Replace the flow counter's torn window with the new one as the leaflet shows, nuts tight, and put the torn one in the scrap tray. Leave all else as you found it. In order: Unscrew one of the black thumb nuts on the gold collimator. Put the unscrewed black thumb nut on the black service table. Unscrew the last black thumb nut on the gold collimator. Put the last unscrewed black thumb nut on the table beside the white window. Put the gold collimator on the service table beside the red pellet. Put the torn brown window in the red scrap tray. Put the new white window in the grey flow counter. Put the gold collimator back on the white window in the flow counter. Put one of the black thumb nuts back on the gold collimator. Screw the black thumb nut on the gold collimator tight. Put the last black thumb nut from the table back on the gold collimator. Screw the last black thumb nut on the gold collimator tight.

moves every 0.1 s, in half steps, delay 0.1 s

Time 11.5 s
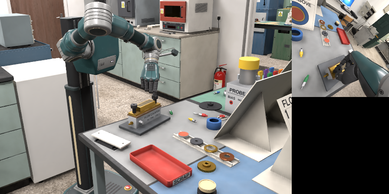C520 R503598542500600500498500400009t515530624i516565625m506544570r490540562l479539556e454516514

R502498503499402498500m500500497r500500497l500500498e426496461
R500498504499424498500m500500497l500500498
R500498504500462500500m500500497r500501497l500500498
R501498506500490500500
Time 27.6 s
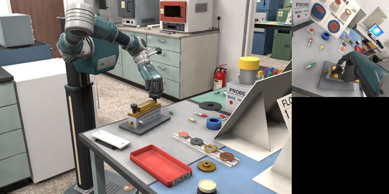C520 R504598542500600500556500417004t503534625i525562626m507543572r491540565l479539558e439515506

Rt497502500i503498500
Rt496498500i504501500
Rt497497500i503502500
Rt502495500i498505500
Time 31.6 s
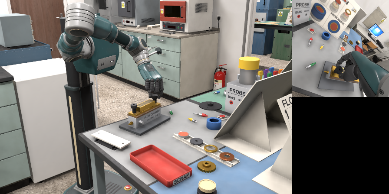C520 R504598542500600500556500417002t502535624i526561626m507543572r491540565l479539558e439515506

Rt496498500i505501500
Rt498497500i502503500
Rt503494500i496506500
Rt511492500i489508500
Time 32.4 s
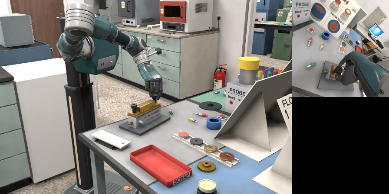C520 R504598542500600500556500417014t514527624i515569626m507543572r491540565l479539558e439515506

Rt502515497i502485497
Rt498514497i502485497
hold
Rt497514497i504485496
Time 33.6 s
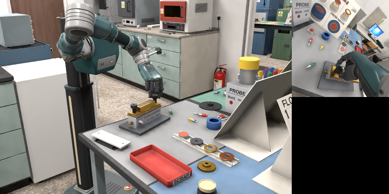C520 R504598542500600500556500417001t501536624i528560626m507543572r491540565l479539558e439515506

Rt496498500i503502500
Rt501495500i499505500
Rt508492500i492508500
Rt515492500i486508500
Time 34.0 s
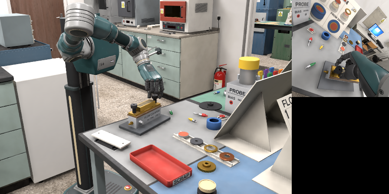C520 R504598542500600500556500417005t499533625i530564626m507543572r491540565l479539558e439515506

Rt515494499i486505499
Rt510501499i492498499
Rt505509498i498490498
Rt501515497i501485497
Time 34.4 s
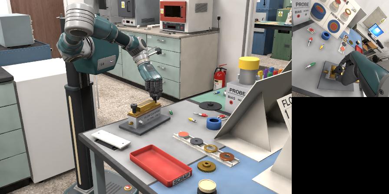C520 R504598542500600500556500417013t515527624i515568625m507543572r491540565l479539558e439515506

Rt498514497i502485497
hold
Rt497514496i503485496
Ri504485496
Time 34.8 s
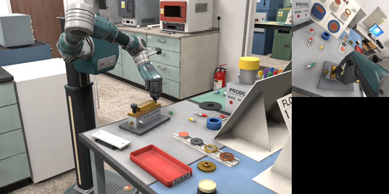C520 R504598542500600500556500417010t513529624i515566626m507543572r491540565l479539558e439515506

Rt498516497i505485496
Rt498516497
Rt499517497i503484496
Rt500517497
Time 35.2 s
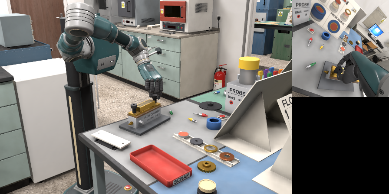C520 R504598542500600500556500417008t507531625i521565626m507543572r491540565l479539558e439515506

Rt502517497i501484495
Rt497503500i503497499
Rt497500500i504500500
Rt496498500i503502500
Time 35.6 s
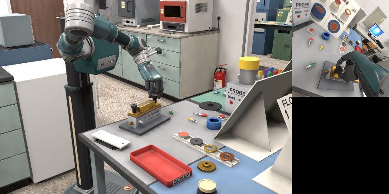C520 R504598542500600500556500417004t502534625i527562626m507543572r491540565l479539558e439515506

Rt499497500i501503500
Rt505494500i496505500
Rt511493500i489506500
Rt514494500i487505500
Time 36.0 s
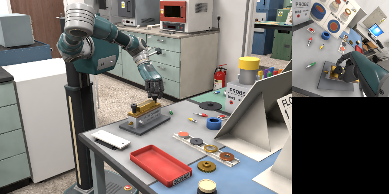C520 R503598542500600500556500417010t503530625i526566626m507543572r491540565l479539558e439515506

Rt510499499i490501499
Rt506506499i497493499
Rt502513497i500487497
Rt501516497i502484497
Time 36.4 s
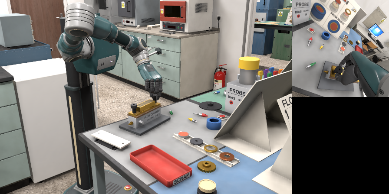C520 R504598542500600500556500417011t515528624i515567625m507543572r491540565l479539558e439515506

Rt498514497
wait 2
Rt499514496i503486496
Rt498514496
Ri503485496
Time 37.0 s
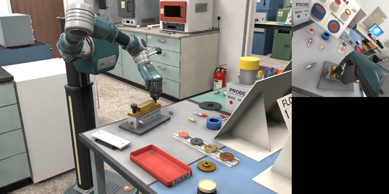C520 R504598542500600500556500417010t513530625i515566626m507543572r491540565l479539558e439515506

hold
hold
Rt500514496i502485495
Rt499499500i502501499
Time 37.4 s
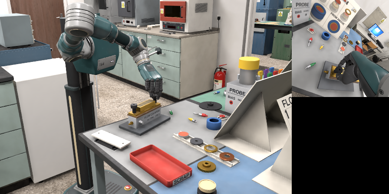C520 R504598542500600500556500417009t511530624i517566626m507543572r491540565l479539558e439515506

Rt498496500i502504500
Rt499496500i501504500
Rt501497500i499502500
Rt504498500i497501500
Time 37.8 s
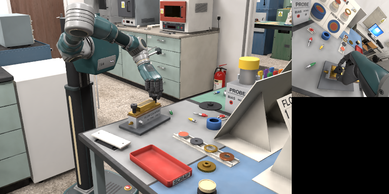C520 R503598542500600500556500417014t510527624i519569626m507543572r491540565l479539558e439515506

Rt505499500i495501500
Rt504501500i496499500
Rt503505499i499495499
Rt501511498i501489498
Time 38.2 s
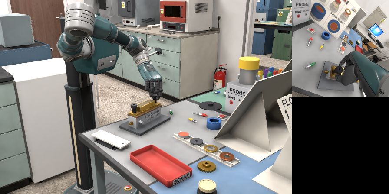C520 R504598542500600500556500417016t515525624i515570626m507543572r491540565l479539558e439515506

Rt501516497i502485497
Rt497514497i502485497
hold
hold
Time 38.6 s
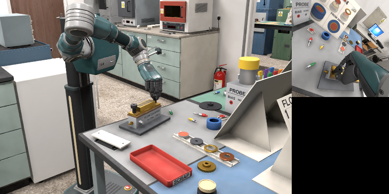C520 R504598542500600500556500417010t515530624i515566626m507543572r491540565l479539558e439515506

hold
Rt500514496
hold
Ri503486496
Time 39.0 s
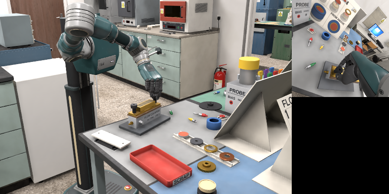C520 R504598542500600500556500417010t513530624i515566626m507543572r491540565l479539558e439515506

hold
Rt499514496
Rt502513497i501487497
Rt502506498i500494498
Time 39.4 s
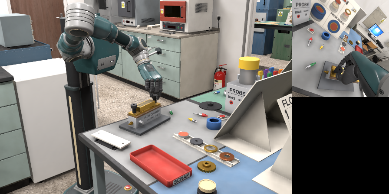C520 R504598542500600500556500417010t512530624i517566626m507543572r491540565l479539558e439515506

Rt501498500i500502500
Rt501496500i500504500
hold
hold
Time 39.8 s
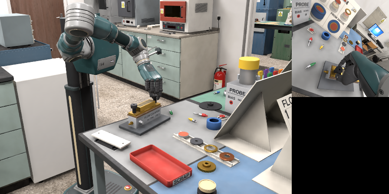C520 R503598542500600500556500417014t513527624i516568626m507543572r491540565l479539558e439515506

hold
Ri499501500
Ri499500500
Rt501499500i499499499m499500502r500500501l500500501
Rl500500502
Rt501503500i499496500
Rt501505500i500496500
Ri500495500
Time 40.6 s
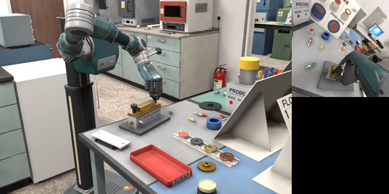C520 R504598542500600500556500417014t514526624i515568626m506543574r491540566l479539559e439515506

Rt500505500i500498500
Rt500503499i500495499
Rt501507498i501491498m500500498r499501498l500500498
Rt501511497i502487496m500500497r500500497l501500497
Rm500500497
Rt501511497i502487497m500500497r500500497l501501497
Rt501512497m500500497r500500497
Rm500500497l500500498
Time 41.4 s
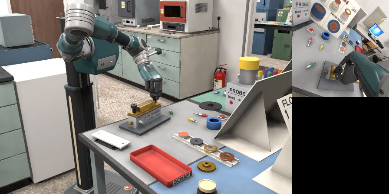C520 R504598542500600500556500417010t515529624i515565625m506543570r491540562l479540556e439515506

Rm500500497r500500497l500500498
hold
Rm500500497r500501497l500501498
hold
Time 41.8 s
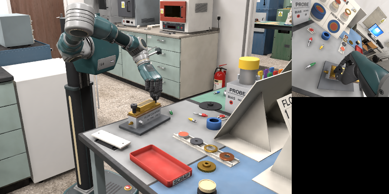C520 R504598542500600500556500417010t515529624i515565626m506543567r491540559l479540553e439515506

Rm500500497l500501498
Rm500501498r499501499
hold
hold
Rr500501499l500501499
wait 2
Rt501507498i501493498m500500501r500499501l500499501
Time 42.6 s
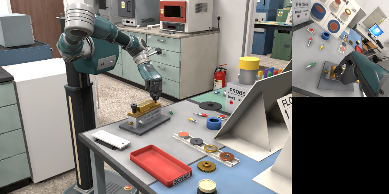C520 R504598542500600500556500417010t515529624i515565626m506544563r490542556l478542551e439515506

Rt500496500i500504500m500500502r500499502l500499502
Rt500495500i500505500m500500503r500499503l501499503
Rm500500503r500500503
Rt501498500i499502500
Rt502499500m500500502r500500502l500500501
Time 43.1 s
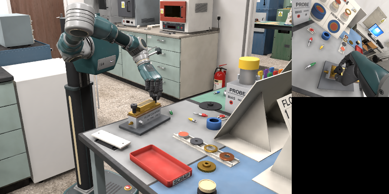C520 R504598542500600500556500417017t515525624i515570626m506544567r490541560l479541554e439515506

Rt502501500i499499500l500500501
Rt501505499i500494499m500500502
Rt500512498i501487498r500500501l500500501
Rt500516497i502484497
Rt497513497i502485497r500500501
Rt497513497i503486497m500500501
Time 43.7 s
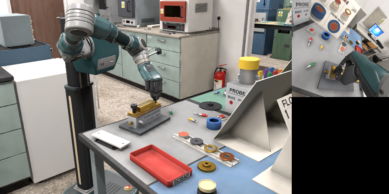C520 R504598542500600500556500417010t516529624i515566626m506544568r490541561l478541555e439515506

Rt497513497i504486496
Rt496514497i504485496l501499501
Rt496515497i504485496r500500501
Rt497517497i504484496
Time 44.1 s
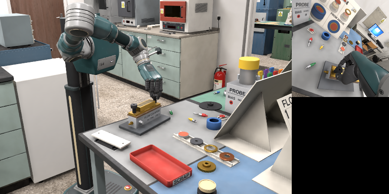C520 R504598542500600500556500417010t513530624i518565626m506544569r490541562l478541556e439515506

Rt498517497i504484496
Rt500518497i502483496
Rt502517497
Rt496503500i502497500m500500501
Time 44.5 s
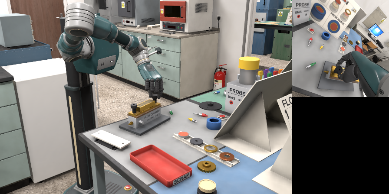C520 R504598542500600500556500417004t504533625i527562626m506544569r490541563l479540556e439515506

Rt495500500i503501500
Rt496498500i504502500
Rt500496499i500504499
Rt508492499i493507499
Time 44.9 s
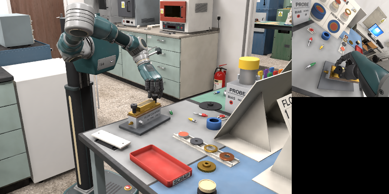C520 R504598542500600500556500417003t498534625i531561627m506544570r490541563l479540556e439515506

Rt514491500i486508500
Rt516493500i486506500
Rt511500500i491499500
Rt505508498i497491498
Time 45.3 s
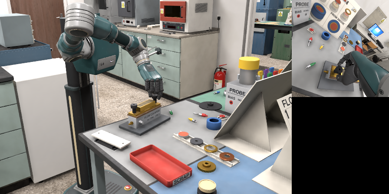C520 R503598542500600500556500417016t511526624i519570626m506544570r490541563l479540556e439515506

Rt502515497i501485497
Rt498514497i502485497
Rt497513497
Rt497513497
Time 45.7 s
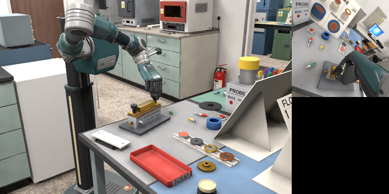C520 R504598542500600500556500417010t516529624i515566626m506544570r490541563l479540556e439515506

Rt497514497i504485496
Rt497515497i505485496
Rt497516497i505484496
Rt497517497i503484496
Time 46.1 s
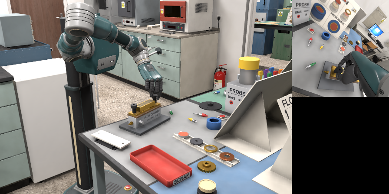C520 R504598542500600500556500417009t511530625i519565626m506544570r490541563l479540556e439515506

Rt499517497i501484495
Rt501517497i500484495
Rt496503500i503496500
Rt496501500i504499500
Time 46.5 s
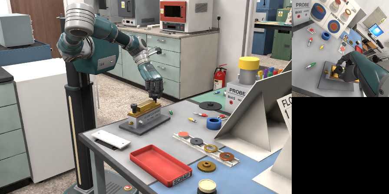C520 R504598542500600500556500417003t503534625i527561626m506544570r490541563l479540556e439515506

Rt495499500i504501500
Rt498497499i502503499
Rt505493500i496506500
Rt513491500i489508500
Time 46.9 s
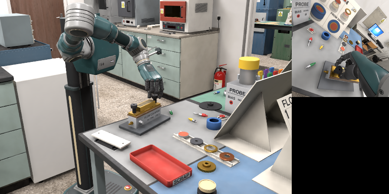C520 R504598542500600500556500417004t498534624i531562626m506544570r490541563l479540556e439515506

Rt516492500i484507500
Rt512497499i488502499
Rt507505499i495494499
Rt503513498i500487498
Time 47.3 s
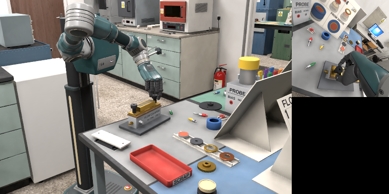C520 R504598542500600500556500417016t514525624i516570626m506544570r490541563l479540556e439515506

Rt501516497i502484497
Rt498513497
Rt497513496i503486496
Rt496514496
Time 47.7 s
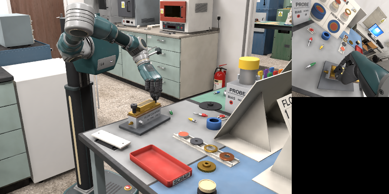C520 R504598542500600500556500417010t516530624i515566626m506544570r490541563l479540556e439515506

Rt496515497i504485496
Rt497516497i505485496
Rt498517497i505484496
Rt499517497i503484496
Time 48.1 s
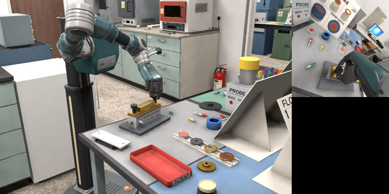C520 R504598542500600500556500417009t509531625i520565626m506544570r490541563l479540556e439515506

Rt501517498i500484496
Ri498484496
Rt497502500i503498500
Rt495499499i505501499
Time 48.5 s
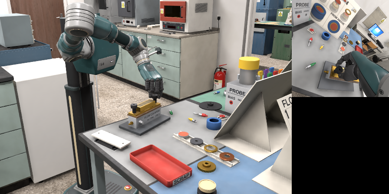C520 R504598542500600500556500417002t502535625i527561626m506544570r490541563l479540556e439515506

Rt496498499i504502499
Rt501495500i498505500
Rt509491500i491508500
Rt515491500i485508500
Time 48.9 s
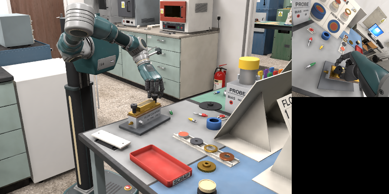C520 R504598542500600500556500417005t498533624i531563626m506544570r490541563l479540556e439515506

Rt515494500i486505500
Rt510501499i492498499
Rt504510498i498489498
Rt502516497i502484497
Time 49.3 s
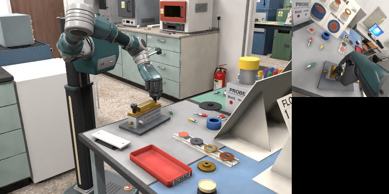C520 R504598542500600500556500417016t515526624i515570626m506544570r490541563l479540556e439515506

Rt497514497i502485497
hold
Rt496513497i503486497
Rt497514497i504485496
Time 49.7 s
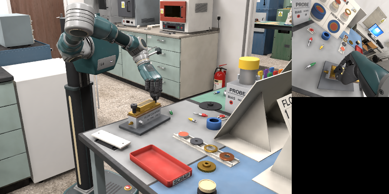C520 R504598542500600500556500417010t514530624i515566626m506544570r490541563l479540556e439515506

Rt497515497i505485496
Rt498516497i505484496
Rt499517497i504484496
Rt500517497i502484496
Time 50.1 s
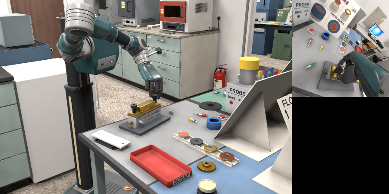C520 R504598542500600500556500417008t508531624i522564626m506544570r490541563l479540556e439515506

Rt502517498i499484496
Rt496503500i502497500
Rt496500500i504500500
Rt495498499i504502499
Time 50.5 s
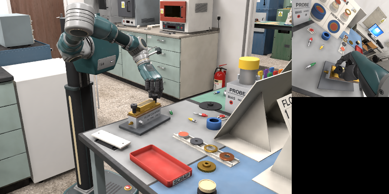C520 R504598542500600500556500417002t501535625i528560626m506544570r490541563l479540556e439515506

Rt499496499i501504499
Rt506492500i494507500
Rt514491500i487508500
Rt516493500i484506500
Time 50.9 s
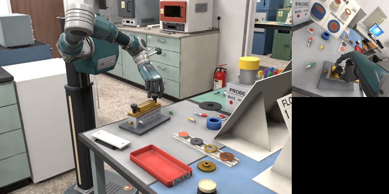C520 R503598542500600500556500417008t500531624i530564626m506544570r490541563l479540556e439515506

Rt512499500i490501500
Rt506507499i496493499
Rt502514498i501486498
Rt501515497i502484497
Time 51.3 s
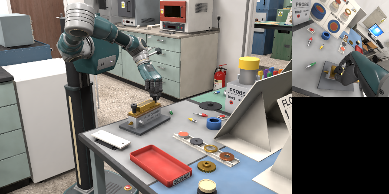C520 R504598542500600500556500417013t516527624i515568626m506544570r490541563l479540556e439515506

Rt497513497
Rt497513496i503485496
Rt496514496i504485495
Rt497515496i505485495
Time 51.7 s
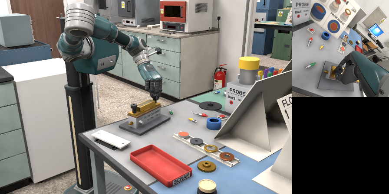C520 R504598542500600500556500417010t514530624i516566626m506544570r490541563l479540556e439515506

Rt497516497i504485496
Rt498517497i503484496
Rt500517498i502484496
Rt501517498i500484496
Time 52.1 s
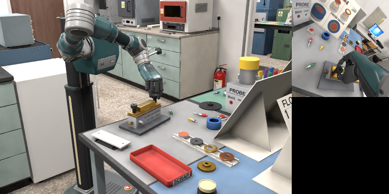C520 R504598542500600500556500417007t507532624i523564626m506544570r490541563l479540556e439515506

Ri498484496
Rt496501500i503499500
Rt495498499i505501499
Rt497497499i503503499
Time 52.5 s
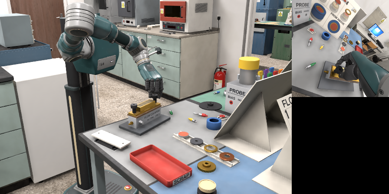C520 R504598542500600500556500417001t501535625i528560627m506544570r490541563l479540556e439515506

Rt503494500i498506500
Rt511491500i490508500
Rt516492500i485507500
Rt514496500i487503500
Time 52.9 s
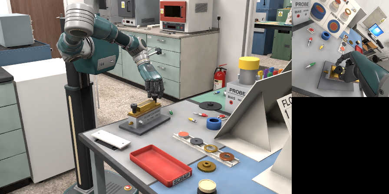C520 R503598542500600500556500417010t503530624i528566626m506544570r490541563l479540556e439515506

Rt508503499i493496499
Rt503511498i499488498
Rt501515497i501484497
Rt498514497i502485497
